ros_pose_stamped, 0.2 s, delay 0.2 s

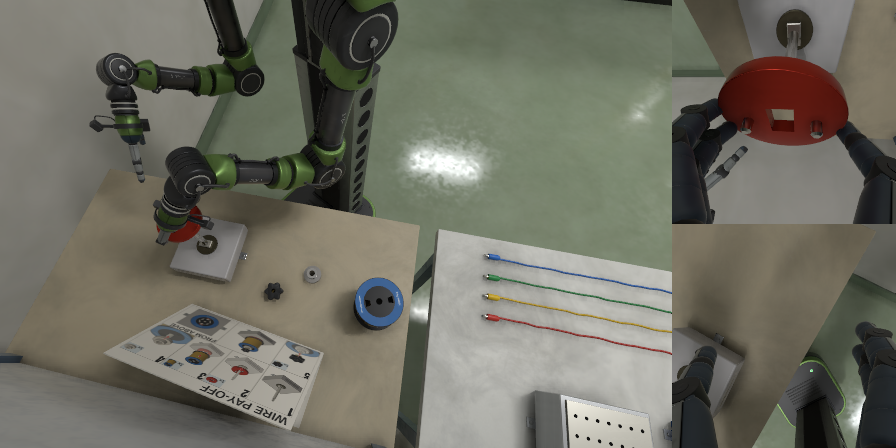R 473 -236 1065, 34 -6 -94, -45 -88 -11, 126, tips 0 -75 146, 12 74 147, -12 74 147. L 521 32 1104, 11 -47 -88, 94 35 -7, 99, tips 0 58 146, 12 -63 147, -12 -53 148. Base. Camera 489 556 1836, -29 -27 -92, -67 74 -1
right_pose: {position: {x: 0.4735, y: -0.2360, z: 1.0653}, orientation: {x: -0.955, y: 0.241, z: -0.174, w: 0.014}}
right_gripper: {position: 0.1261}
right_thumb: {thumb_x: 0.0000, thumb_y: -0.0749, thumb_z: 0.1456}
right_index: {index_x: 0.0115, index_y: 0.0737, index_z: 0.1467}
right_middle: {middle_x: -0.0115, middle_y: 0.0737, middle_z: 0.1467}
left_pose: {position: {x: 0.5206, y: 0.0324, z: 1.1039}, orientation: {x: 0.546, y: 0.800, z: -0.169, w: 0.183}}
left_gripper: {position: 0.0992}
left_thumb: {thumb_x: 0.0000, thumb_y: 0.0584, thumb_z: 0.1459}
left_index: {index_x: 0.0115, index_y: -0.0629, index_z: 0.1467}
left_middle: {middle_x: -0.0115, middle_y: -0.0529, middle_z: 0.1478}
base: {forward: 0.0000, left: 0.0000, turn_left: 0.000}

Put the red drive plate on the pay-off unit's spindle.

right_pose: {position: {x: 0.4733, y: -0.2358, z: 1.0654}, orientation: {x: -0.955, y: 0.240, z: -0.173, w: 0.013}}
right_thumb: {thumb_x: 0.0000, thumb_y: -0.0748, thumb_z: 0.1456}
right_index: {index_x: 0.0115, index_y: 0.0736, index_z: 0.1468}
right_middle: {middle_x: -0.0115, middle_y: 0.0736, middle_z: 0.1468}
left_pose: {position: {x: 0.5196, y: 0.0331, z: 1.0334}, orientation: {x: 0.546, y: 0.799, z: -0.169, w: 0.187}}
left_gripper: {position: 0.0847}
left_thumb: {thumb_x: 0.0000, thumb_y: 0.0297, thumb_z: 0.1459}
left_index: {index_x: 0.0115, index_y: -0.0319, index_z: 0.1477}
left_middle: {middle_x: -0.0115, middle_y: -0.0375, middle_z: 0.1479}
base: {forward: 0.0001, left: 0.0000, turn_left: 0.000}
